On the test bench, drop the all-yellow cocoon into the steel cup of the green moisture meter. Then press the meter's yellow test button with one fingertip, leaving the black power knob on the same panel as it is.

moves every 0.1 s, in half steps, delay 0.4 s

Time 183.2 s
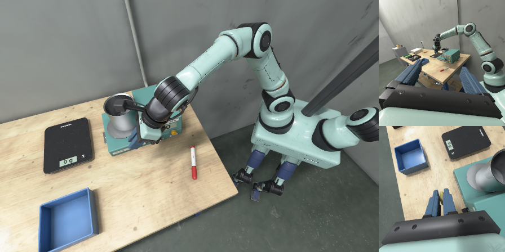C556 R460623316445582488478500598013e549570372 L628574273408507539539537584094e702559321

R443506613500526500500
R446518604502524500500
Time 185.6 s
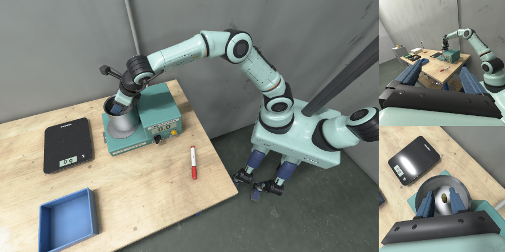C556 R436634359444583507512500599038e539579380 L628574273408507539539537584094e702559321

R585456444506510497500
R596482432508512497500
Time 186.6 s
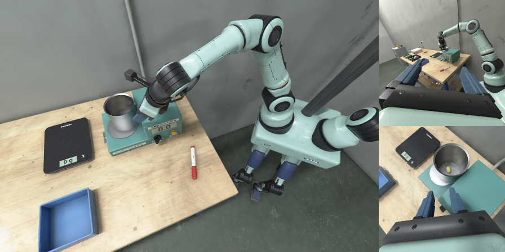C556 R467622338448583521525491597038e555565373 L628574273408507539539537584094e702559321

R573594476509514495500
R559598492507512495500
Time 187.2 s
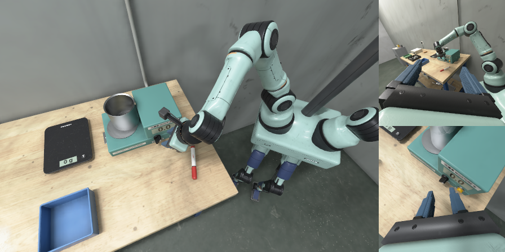C556 R489642326455582534536482591038e550570368 L628574273408507539539537584094e702559321

R487524540
R488508532
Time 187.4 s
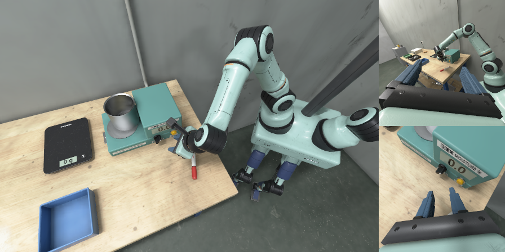C556 R493651327456582537538480590038e548571367 L628574273408507539539537584094e702559321

R489502526
R491500521
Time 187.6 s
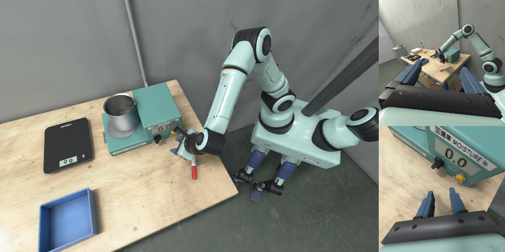C556 R493655330456582537539480590038e548571368 L628574273408507539539537584094e702559321

R493500519
R492500515
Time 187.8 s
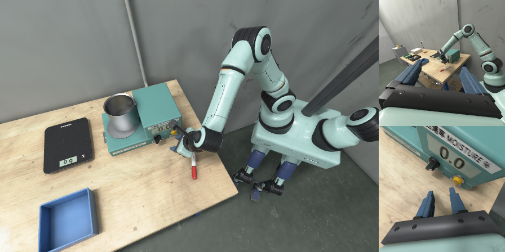C556 R492658335456582537539480590038e548570369 L628574273408507539539537584094e702559321

hold
R496502503
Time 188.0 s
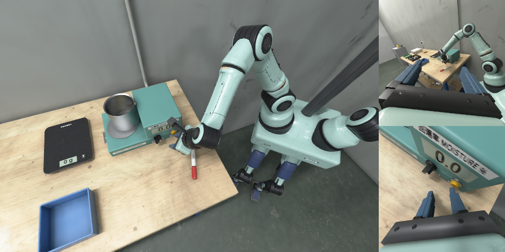C556 R491658336456582537539480590038e549570370 L628574273408507539539537584094e702559321

R501502494
R509502477
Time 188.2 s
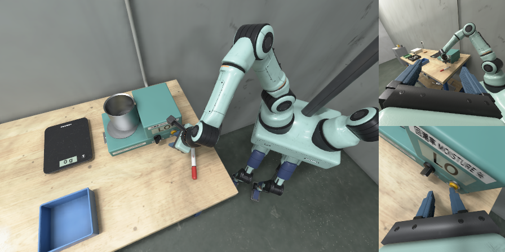C556 R491658338457582536538480590037e550569370 L629574273408507539539537584094e702559321

R513500464
R512500468
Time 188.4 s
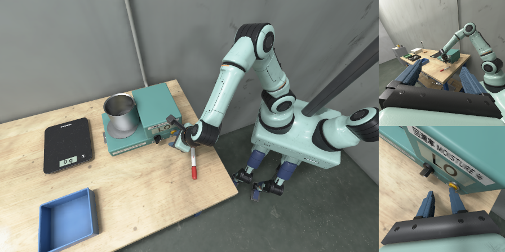C556 R491658338457583536538480590037e550569370 L629574273408507539539537584094e702559321

hold
hold
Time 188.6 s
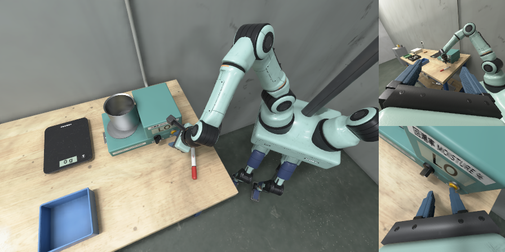C556 R491658337457582537539480590037e549570370 L629574273408507539539537584094e702559321

hold
R506482485500500500540
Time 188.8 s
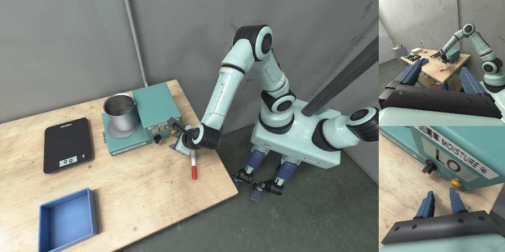C556 R492658334457582537539480590038e548571368 L628574273408507539539537584094e702559321

R514460468500500500540
R519430451500500500540
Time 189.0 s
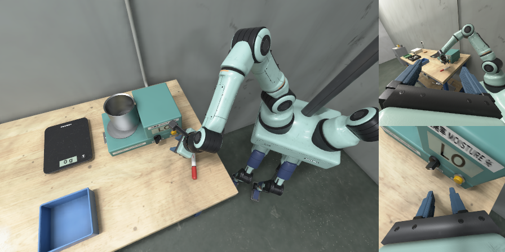C556 R493658332457582537539480590038e548571368 L628574273408507539539537584094e702559321

R521412447500500500521
R519406451
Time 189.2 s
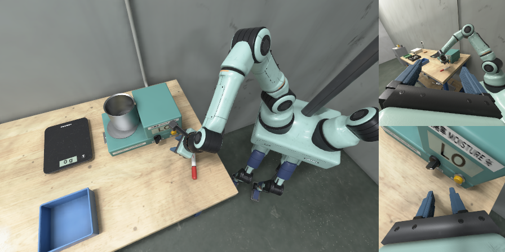C556 R493658332457582537539480590038e548571368 L628574273408507539539537584094e702559321

R517410461
R512422472
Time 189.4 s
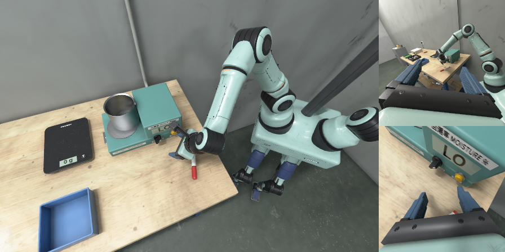C556 R494654329456582537539480590078e548571367 L628574273408507539539537584094e702559321

R509436479
R504460487
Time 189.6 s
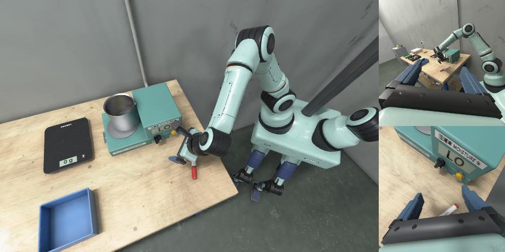C556 R496643323456582537539480590094e550569366 L628574273408507539539537584094e702559321

hold
hold
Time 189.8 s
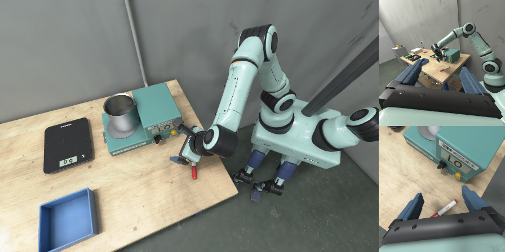C556 R498636320457582537539480590094e552568365 L628574273408507539539537584094e702559321

R500500500
hold
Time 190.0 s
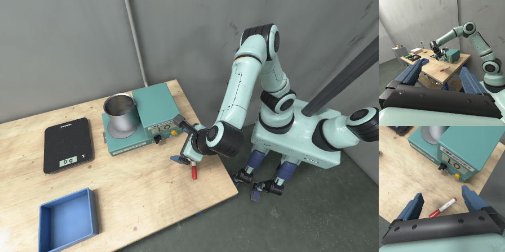C556 R498632319457582537539480590094e552568365 L628574273408507539539537584094e702559321

hold
hold
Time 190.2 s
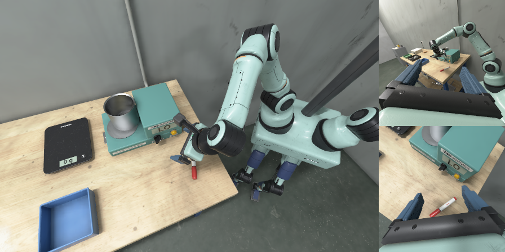C556 R498631319457582537539480590094e552568365 L628574273408507539539537584094e702559321

hold
hold
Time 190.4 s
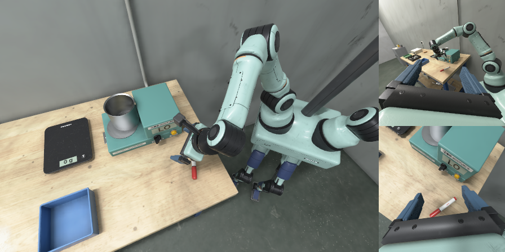C556 R498631319457582537539480590094e552568365 L628574273408507539539537584094e702559321

hold
hold
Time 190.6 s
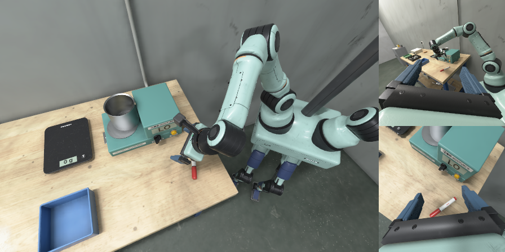C556 R498631319457582537539480590094e552568365 L628574273408507539539537584094e702559321

hold
hold
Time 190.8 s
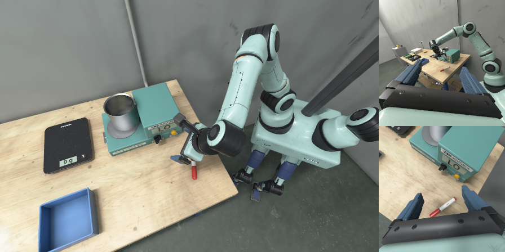C556 R498631319457582537539480590094e552568365 L628574273408507539539537584094e702559321

done
